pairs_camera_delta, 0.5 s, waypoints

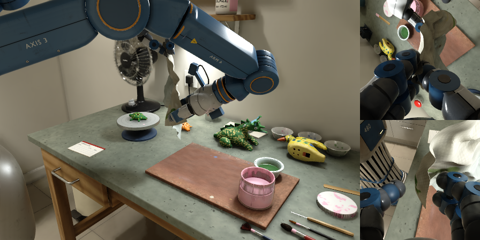R 3 -20 698, -75 36 56, 45 -34 83, 36, tips 0 -30 116, 15 29 117, -15 28 118. L -37 -189 729, 49 86 17, -87 48 9, 0, tips 0 4 116, 17 -8 120, -17 -8 120. Camera 491, -1 -93 -37

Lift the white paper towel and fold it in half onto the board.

R: position x=+1 y=+9 z=+7 rotation rx=-0.1 ry=+0.0 rz=-0.1 grip=-17 thumb thumb_x=+0 thumb_y=+9 thumb_z=+0 index index_x=+0 index_y=-9 index_z=+0 middle middle_x=+0 middle_y=-10 middle_z=+0 | L: position x=+0 y=+0 z=+0 thumb thumb_x=+0 thumb_y=-7 thumb_z=-5 index index_x=-2 index_y=+6 index_z=-3 middle middle_x=+2 middle_y=+6 middle_z=-3
